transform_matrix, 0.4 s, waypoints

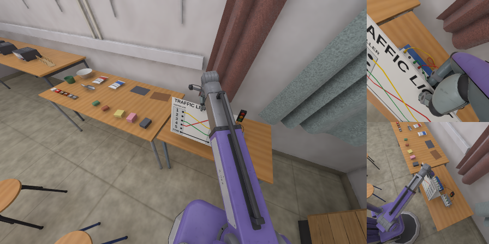R 595 317 390, -31 -5 -95, 94 17 -31, 0, tips 15 41 122, 21 54 121, 4 51 123, -12 48 119, -28 50 106. Base. Head 23 49. Camera 28 203 908, 61 26 -75, 39 -92 0
matrix: -0.176 0.936 -0.305 0.595 0.984 0.170 -0.048 0.317 0.007 -0.309 -0.951 0.390; gripper: 0.000; thumb: 0.015 0.041 0.122; index: 0.021 0.054 0.121; middle: 0.004 0.051 0.123; ring: -0.012 0.048 0.119; little: -0.028 0.050 0.106
base: 0.000 0.000 0.000
head: 0.401 0.849

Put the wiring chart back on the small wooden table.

matrix: -0.115 0.942 -0.315 0.567 0.993 0.109 -0.035 0.306 0.001 -0.317 -0.949 0.360; thumb: 0.017 0.074 0.101; index: 0.019 0.033 0.111; middle: 0.005 0.041 0.117; ring: -0.012 0.045 0.117
head: 0.399 0.849
